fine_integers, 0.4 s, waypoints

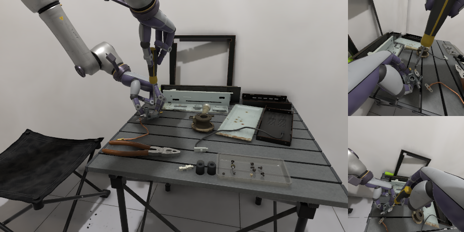R 587 16 196, 7 23 -97, 98 17 11, 14, tips 13 36 136, 24 69 138, 6 64 137, -11 28 71. L 602 62 23, -30 -55 -78, -88 48 0, 30, tips 16 -29 136, 24 -73 137, 6 -78 137, -11 -28 70. Camera 145 -487 320, 66 63 -40, 69 -72 -1
58716,1586,19582,-19371,-23254,-3419,1410,1298,3604,13618,2404,6918,13821,550,6411,13708,-1099,2763,7071,60186,6221,2311,12900,-21688,4497,3048,1620,-2870,13629,2446,-7313,13661,550,-7824,13704,-1102,-2797,7043

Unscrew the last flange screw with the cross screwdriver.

58582,1619,19568,-25457,-16548,-3922,0,1734,5821,12812,2309,4874,13040,550,5995,13529,-1090,2801,7112,59976,6121,1798,12896,-21707,4450,1523,1272,-5025,13027,2550,-6859,13586,450,-6142,13029,-1097,-2846,7055
